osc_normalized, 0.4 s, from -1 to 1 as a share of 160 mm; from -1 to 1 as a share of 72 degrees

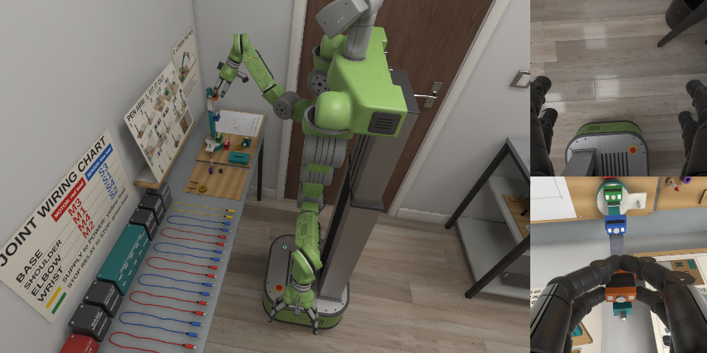R 538 -349 322, 42 4 -91, 3 100 5, 0, tips 18 -3 146, 18 7 146, -18 23 146, -18 -19 146. L 88 490 22, 3 34 -94, 100 -9 0, 126, tips 18 74 147, 18 -74 147, -18 -74 147, -18 74 147. Base. Camera 157 902 1082, 8 -70 -71, -99 -16 4

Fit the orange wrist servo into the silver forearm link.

[0.018, 0.010, -0.038, -0.034, 0.071, 0.004, 1.00, 0.000, 0.000, 0.000, 0.000, 0.000, 0.000, 0.000, 0.000, 0.000, 0.000, 0.000, 0.000, 0.000, 0.000, 0.000, 0.000, 0.000, 0.000, -1.00, 0.000, 0.000, 0.000, 0.000, 0.000, 0.000, 0.000, 0.000, 0.000, 0.000, 0.000, 0.000, 0.000, 0.000, 0.000]
